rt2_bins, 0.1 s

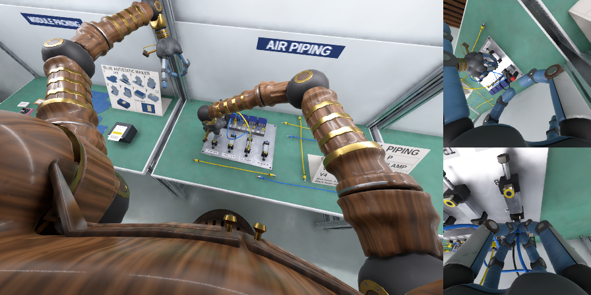R 675 198 86, 42 -6 -91, 75 58 31, 9, tips 0 -13 178, 14 2 178, 0 15 178, -13 -1 178. L 777 439 351, -17 -25 -95, -4 97 -25, 20, tips 0 20 163, 146 0 157, 0 -20 163, -146 0 158. Base. Camera 103 21 871, 49 13 -86, 25 -97 0

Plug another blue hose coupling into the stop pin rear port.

0 128 128 123 128 128 128 255 128 128 128 128 128 128 128 128 127 128 128 128 128 128 128 128 128 128 229 128 128 128 128 128 128 128 128 128 128 128 128 128 128 128
